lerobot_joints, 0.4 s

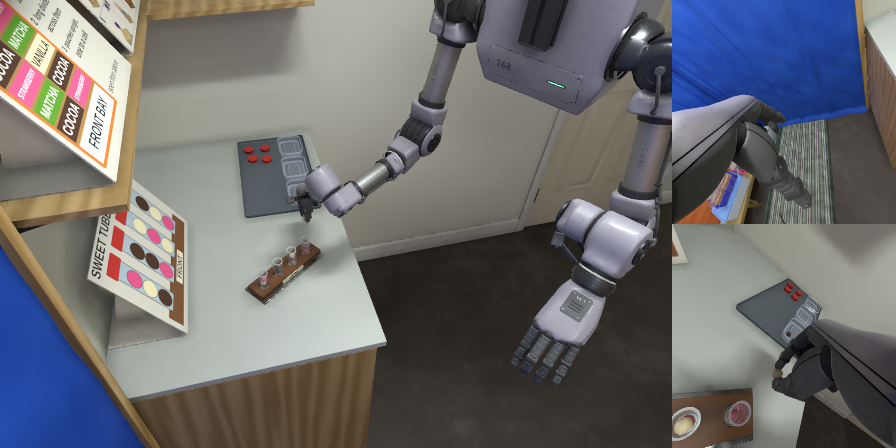R joints 7 2 78 -32 -99 114, 395 -391 107, 3 -1 -100, -43 -90 -1, 3, tips 15 33 125, 22 59 126, 5 44 68, -12 41 60, -27 39 54. L joints 4 13 127 11 -93 8, 457 313 314, 0 0 -100, -100 0 0, 96, tips 15 12 123, 26 -105 124, 5 -106 125, -16 -106 122, -40 -102 103. Torso joints 779. Base. Camera 1023 394 1040, -50 -52 -70, -72 69 0
{"right_j1.pos": 6.9, "right_j2.pos": 1.8, "right_j3.pos": 78.2, "right_j4.pos": -32.0, "right_j5.pos": -99.1, "right_j6.pos": 114.2, "right_grip.pos": 3, "right_thumb_x.pos": 14.8, "right_thumb_y.pos": 33.5, "right_thumb_z.pos": 124.6, "right_index_x.pos": 21.5, "right_index_y.pos": 59.4, "right_index_z.pos": 125.6, "right_middle_x.pos": 5.0, "right_middle_y.pos": 43.6, "right_middle_z.pos": 67.8, "right_ring_x.pos": -11.5, "right_ring_y.pos": 41.0, "right_ring_z.pos": 60.3, "right_little_x.pos": -27.4, "right_little_y.pos": 38.7, "right_little_z.pos": 54.4, "left_j1.pos": 3.6, "left_j2.pos": 13.4, "left_j3.pos": 127.1, "left_j4.pos": 11.1, "left_j5.pos": -92.9, "left_j6.pos": 8.0, "left_grip.pos": 100, "left_thumb_x.pos": 15.0, "left_thumb_y.pos": 12.0, "left_thumb_z.pos": 123.1, "left_index_x.pos": 25.9, "left_index_y.pos": -105.4, "left_index_z.pos": 124.4, "left_middle_x.pos": 5.0, "left_middle_y.pos": -106.2, "left_middle_z.pos": 125.3, "left_ring_x.pos": -16.1, "left_ring_y.pos": -106.3, "left_ring_z.pos": 121.7, "left_little_x.pos": -39.7, "left_little_y.pos": -102.0, "left_little_z.pos": 103.2, "t1.pos": 779.2, "forward.pos": 0.0, "left.pos": 0.0, "turn_left.pos": 0.0}

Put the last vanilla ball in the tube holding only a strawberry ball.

{"right_j1.pos": 14.0, "right_j2.pos": -3.2, "right_j3.pos": 66.3, "right_j4.pos": -36.7, "right_j5.pos": -96.1, "right_j6.pos": 115.0, "right_grip.pos": 0, "right_thumb_x.pos": 16.3, "right_thumb_y.pos": 38.0, "right_thumb_z.pos": 123.4, "right_index_x.pos": 21.5, "right_index_y.pos": 54.6, "right_index_z.pos": 124.1, "right_middle_x.pos": 5.0, "right_middle_y.pos": 43.6, "right_middle_z.pos": 67.9, "right_ring_x.pos": -11.5, "right_ring_y.pos": 40.9, "right_ring_z.pos": 60.4, "right_little_x.pos": -27.1, "right_little_y.pos": 38.2, "right_little_z.pos": 54.7, "left_j1.pos": 3.5, "left_j2.pos": 13.5, "left_j3.pos": 127.1, "left_j4.pos": 11.3, "left_j5.pos": -92.9, "left_j6.pos": 8.1, "left_grip.pos": 100, "left_thumb_x.pos": 15.0, "left_thumb_y.pos": 11.9, "left_thumb_z.pos": 123.1, "left_index_x.pos": 25.9, "left_index_y.pos": -105.4, "left_index_z.pos": 124.4, "left_middle_x.pos": 5.0, "left_middle_y.pos": -106.2, "left_middle_z.pos": 125.3, "left_ring_x.pos": -16.1, "left_ring_y.pos": -106.3, "left_ring_z.pos": 121.7, "left_little_x.pos": -39.7, "left_little_y.pos": -102.0, "left_little_z.pos": 103.2, "t1.pos": 779.2, "forward.pos": 0.0, "left.pos": -0.1, "turn_left.pos": 0.0}
